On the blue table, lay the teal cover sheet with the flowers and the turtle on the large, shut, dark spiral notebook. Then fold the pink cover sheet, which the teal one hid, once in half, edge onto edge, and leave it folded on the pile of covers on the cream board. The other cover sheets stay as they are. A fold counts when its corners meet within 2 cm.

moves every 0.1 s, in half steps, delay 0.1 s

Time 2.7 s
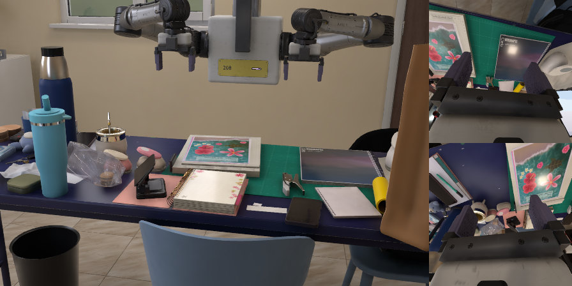C518 R469560616500600500598500480094e423527682 L570567616500600500598500480094e641532656

hold
R496506501500488500500 L491506495500490500500
R487518500500470500500 L475516486500476500500
R480526498500456500500 L457526477500460500500
R476528497500450500500 L442532470500446500500
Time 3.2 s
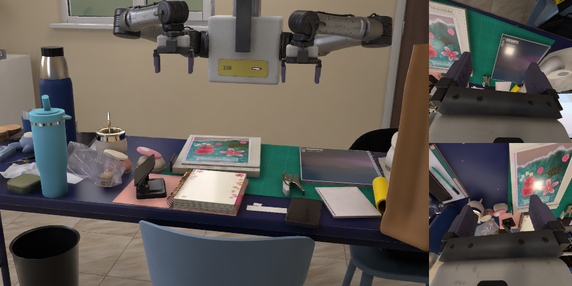C518 R467562616500600500600500495094e422528683 L567569615500600500600500493094e639532654

R477530500500450500500 L437536467500438500500
R479530500500448500500 L435540466500434500500e434506468
R479530500500448500500 L433540466500432500500e433504472
R477528500500448500500 L433538466498434499500e431508473
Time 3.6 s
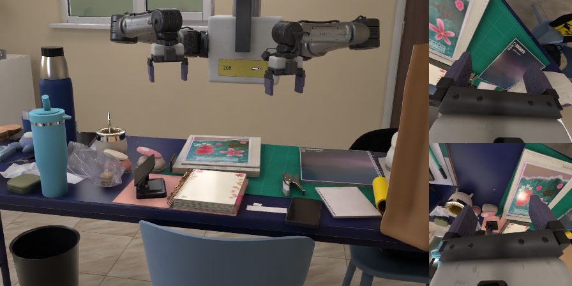C518 R463569616500600500594500534094e418533684 L553577607500600501592500539094e626533647

R477530500500448500500 L433538464498434499500e428514475
R478530498500448500500 L433540464498434501500e429512479
R478530498500450500500 L435542466499434502500
R477530500500450500500e486512511 L435540466500434500500
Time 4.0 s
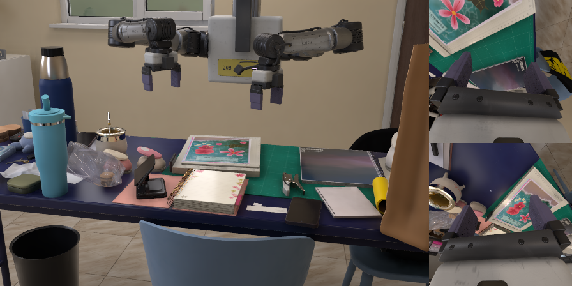C518 R458575616500600500574500567094e416538685 L538586600500600500562500579094e611536642

R477528500500448500500 L443544469500440500500
R477528500500448500500 L450550473498448499500
R479530500500450500500 L464554479498460499500
R479530500500450500500 L475554486498472501500
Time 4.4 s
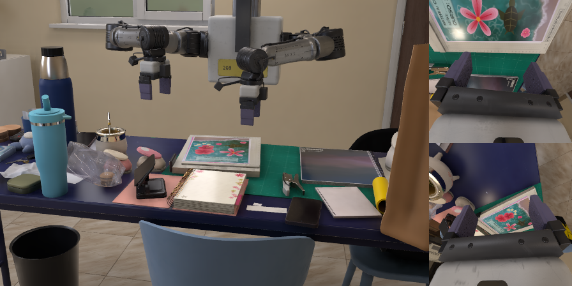C518 R453582616500600500543500590094e413541686 L526596593501600501524499597094e595541639

R482526499498452499500 L484550491499482502500
R484524499500458500500 L490540493500486500500
R487516500500472500500 L493526496500490500500
hold
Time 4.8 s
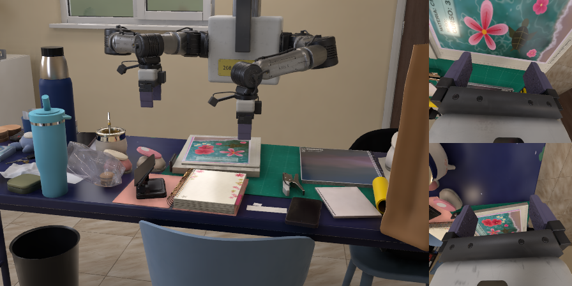C518 R448587616500600500510500600094e411545688 L523606591500600501509499600094e589548638

L500502500
hold
hold
L499512498
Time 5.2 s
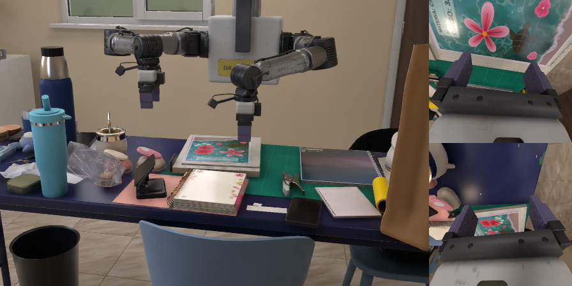C518 R448588616500600500509500600094e411545688 L523606591500600500509500600094e589549638

L497530497e490510499
L496540499
L498538499
L500536500
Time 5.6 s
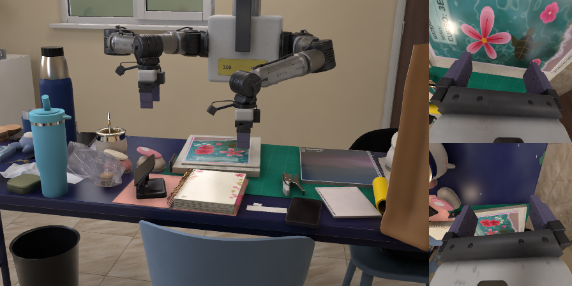C518 R448588616500600500509500600094e411545688 L522613591500600500509500600094e587551638

L502528501
L500520500
L500516500
L500518500500500500461
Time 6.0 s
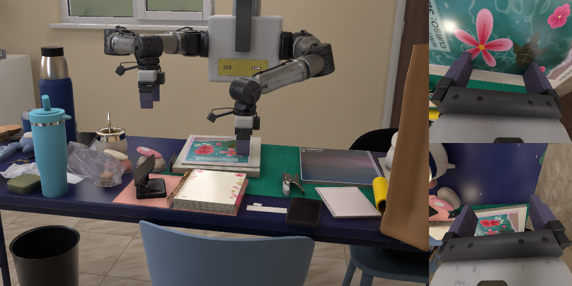C518 R448588615500600500509500600094e411545688 L522617591500600500509500600094e587554638

L501518502
hold
hold
R499500502
